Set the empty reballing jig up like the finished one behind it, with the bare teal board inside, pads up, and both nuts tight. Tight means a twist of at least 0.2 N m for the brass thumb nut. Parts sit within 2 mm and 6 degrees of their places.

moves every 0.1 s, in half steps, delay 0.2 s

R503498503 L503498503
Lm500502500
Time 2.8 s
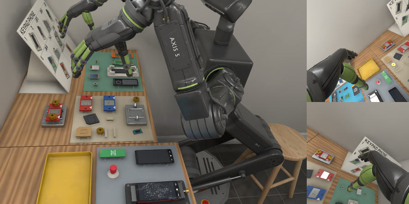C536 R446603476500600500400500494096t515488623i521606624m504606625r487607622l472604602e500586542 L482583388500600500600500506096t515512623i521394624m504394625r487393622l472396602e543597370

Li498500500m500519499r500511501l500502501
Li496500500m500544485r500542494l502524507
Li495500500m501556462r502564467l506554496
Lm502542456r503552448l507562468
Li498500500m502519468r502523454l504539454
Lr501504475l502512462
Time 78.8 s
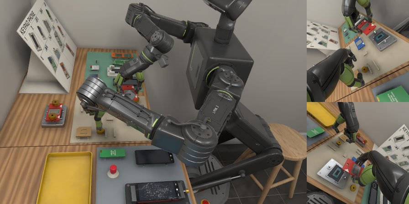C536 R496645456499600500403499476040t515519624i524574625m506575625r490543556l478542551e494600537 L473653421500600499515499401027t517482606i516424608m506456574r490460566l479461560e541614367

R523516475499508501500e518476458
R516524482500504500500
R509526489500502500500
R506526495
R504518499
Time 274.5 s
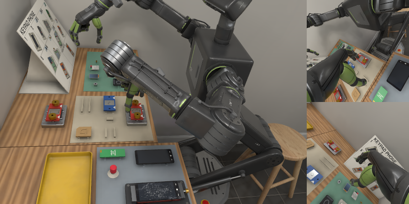C536 R451612486500600500408500460062t515508624i524585625m507585625r490541566l479539560e500587564 L501626419500600500469500405076t515498624i524408625m506408625r490460566l479461560e552601364

L496490479500492500500
L499494493
hold
L501498501
hold
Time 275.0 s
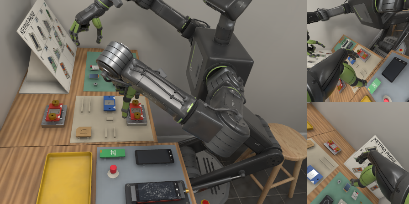C536 R451612486500600500408500460062t515508624i524585625m507585625r490541566l479539560e500587565 L498622408500600500480500402083t515502624i524404625m506404625r490460566l479461560e554600364

hold
L503498503
hold
hold
hold
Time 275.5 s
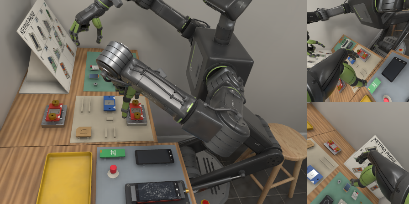C536 R451612486500600500408500460062t515508624i524585625m507585625r490541566l479539560e500587564 L498622408500600500480500402083t515502624i524404625m506404625r490460566l479461560e554600364

hold
hold
hold
hold
hold
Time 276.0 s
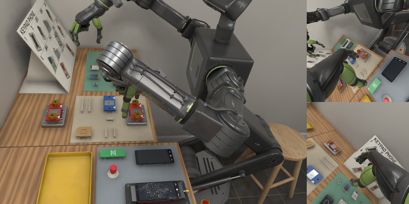C536 R451612486500600500408500460062t515508624i524585625m507585625r490541566l479539560e500587564 L498622408500600500480500402083t515502624i524404625m506404625r490460566l479461560e554600364

done
